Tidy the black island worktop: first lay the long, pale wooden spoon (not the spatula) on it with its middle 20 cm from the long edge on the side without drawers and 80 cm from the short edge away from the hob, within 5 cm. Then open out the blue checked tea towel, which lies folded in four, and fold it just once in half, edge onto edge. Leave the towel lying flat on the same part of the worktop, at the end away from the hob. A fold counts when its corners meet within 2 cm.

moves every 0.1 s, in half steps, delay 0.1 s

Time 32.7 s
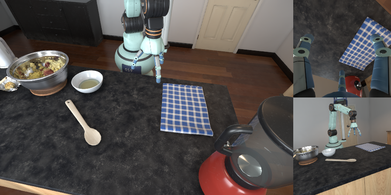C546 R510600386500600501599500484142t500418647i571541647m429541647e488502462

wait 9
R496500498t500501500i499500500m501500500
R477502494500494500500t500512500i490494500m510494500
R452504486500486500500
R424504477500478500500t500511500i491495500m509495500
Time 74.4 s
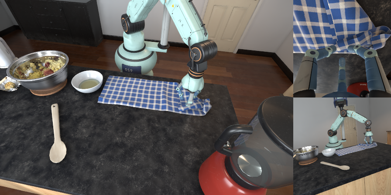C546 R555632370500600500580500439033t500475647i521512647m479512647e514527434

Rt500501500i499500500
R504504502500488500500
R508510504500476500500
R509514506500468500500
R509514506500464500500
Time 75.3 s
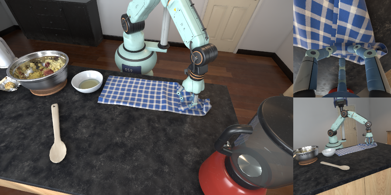C546 R558637372500600500596500471032t500476647i521512647m479512647e516529433

R500520500500498500500
hold
hold
hold
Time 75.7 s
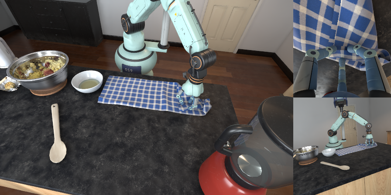C546 R558641372500600500597500475032t500476647i521512647m479512647e517531432

hold
R500502500
hold
R500504500
R500504500
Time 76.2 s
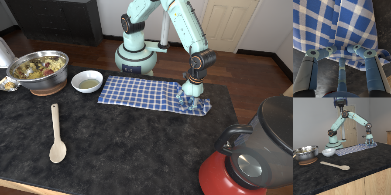C546 R558641372500600500597500475032t500476647i521512647m479512647e517531432

R500504500
hold
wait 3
R500502500
R500504500
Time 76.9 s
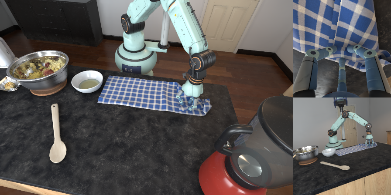C546 R558642372500600500597500475032t500476647i521512647m479512647e517531432

R500504500
R500504500
hold
Ri501500500
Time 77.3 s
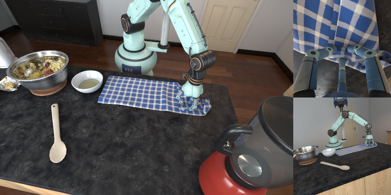C546 R558642372500600500597500475032t500476647i521512647m479513647e518531431

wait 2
Rt500505500i496497500m505497500
hold
R500504500t500505500
Rt500505500i495497500m505497500
Rt500505500i495497500m506497499
Rt500505500m506497499
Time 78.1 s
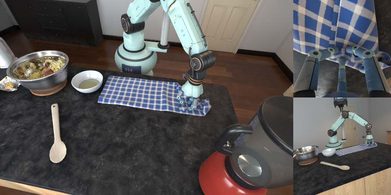C546 R558642372500600500597500475024t500481647i518510647m482510647e518531431

Rt500506500i494497500m506496499
Rt500506499i494497499m506497499
R500504500t500506499i494496499m506497499
Rt500506499i493496499m507497499
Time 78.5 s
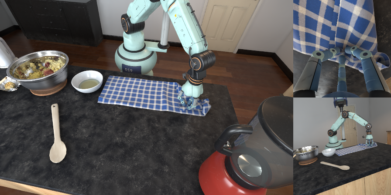C546 R558642372500600500597500475013t500487647i513508648m486508648e518531431

Rt500506500m507497499
Rt500505500i495497500m503499499
Ri494496499
Rt500501499i494495499
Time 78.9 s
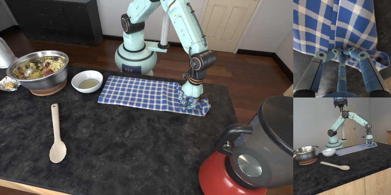C546 R558642372500600500597500475007t500490648i509507648m488507648e517531431

R501504502t500507496i492494495m509495495
Rt500517490i481487485m520488487
Rt500526484i471482474m530483477
Rt500527482i469480471m531482474
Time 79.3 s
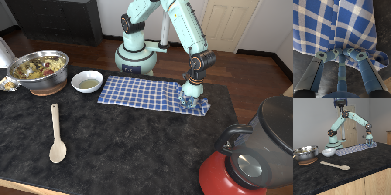C546 R558642372500600500597500475001t500492647i507506647m493504646e517531432

Rm529484476
Ri470480472
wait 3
R503482501500504500500
R507460503500510500500
R513442508500520500500
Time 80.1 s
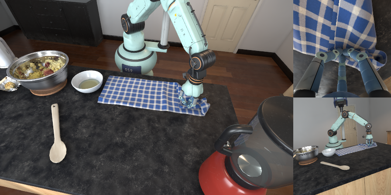C546 R558640372500600500596500474000t500492646i506506647m493504645e517530432

R515434512500528500500
R510456508500520500500
R504486502501508502500
hold
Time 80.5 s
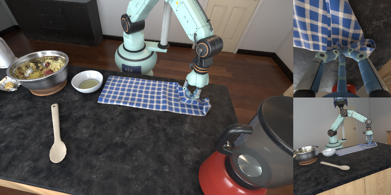C546 R561629374500600500591500459000t500492646i506506647m493504645e516525436

R500502500500500500500
hold
hold
R513476508500520500500
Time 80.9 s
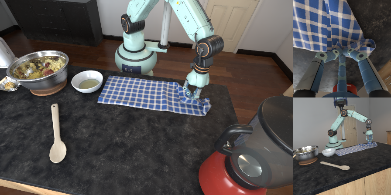C546 R561629374500600500591500458000t500492646i506506647m493504645e516526436

R526454516500542500500
R532450522500550500500
R533460524500550500500
R537464526500550500500m528484476
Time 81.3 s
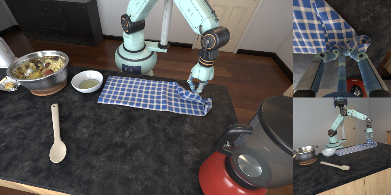C546 R566620378500600500574500433000t500492646i506506647m494504645e518522441

R545466530500550500500
R553474536500550500500
R560482542502550499500
R562492542502550499500
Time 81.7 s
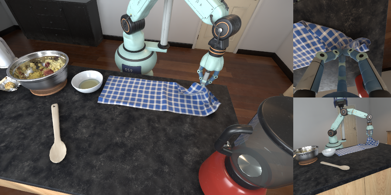C546 R577614385499600500544500410000t500492647i506506647m494503645e522522445

R561504543500550500500
R560516542499550498500
R557526538501550497500
R553538536501550497500
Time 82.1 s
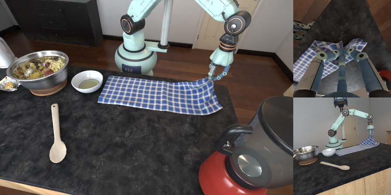C546 R589614393499600499512500401000t500493646i507506647m495503645e527523447

R550548534500550500500m526485477
R542558530500550500500
R534566525501550497500
R527568518501548497500
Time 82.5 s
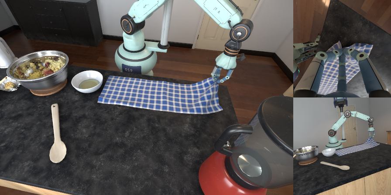C546 R600625400499600500473500404000t500493646i508506648m496503644e536529447

R518568512499544498500
R511558509499536498500
R506542506499526498500
R501522502500514500500
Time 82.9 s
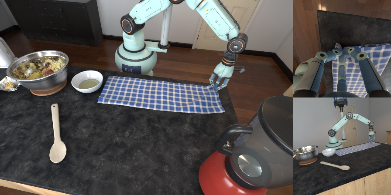C546 R604639403499600500443500418000t500493646i508506648m495502644e541535446

hold
R500502500
R500502500499500498500
hold
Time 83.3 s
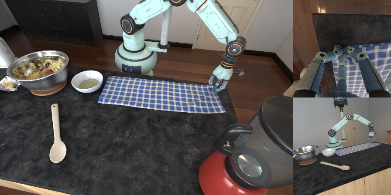C546 R604642404499600500438500422000t500493646i508506648m495502644e542537446

hold
Rt500524484i469480472m525486478
Rt500515489i478485481m517491486
Rt500497498i497497494m498501498
Rt500486500i512505499m485509502
Rt500482501i514507499m482512503
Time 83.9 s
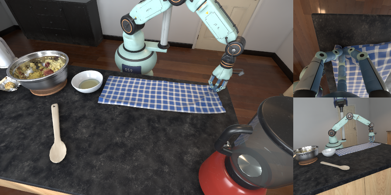C546 R604642404500600500438500422000t500492645i509506647m495502644e542536446

Rt500484502i516508501m481513504
Rt500492501i508504501m491506502
Rt500498501i502501501m498501501
Rm501499500
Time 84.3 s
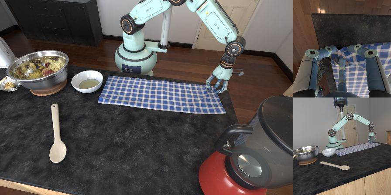C546 R604642404500600500438500422036t500474647i523513646m477513646e542536446

Rt500501500
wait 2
R500484500
R500466500
R500454500
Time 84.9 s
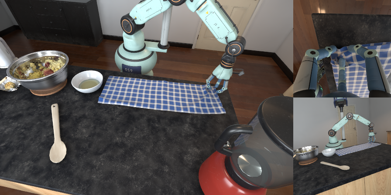C546 R604641404500600500438500422034t500475647i522512647m478513647e541536446

R500450500
R502454499
R500468500
R500482500
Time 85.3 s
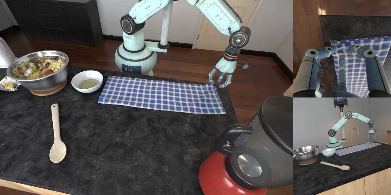C546 R604631404500600500438500422034t500475647i522512647m478513647e539532448

hold
hold
hold
R491518511501506502500t500501500i499500500m501500500
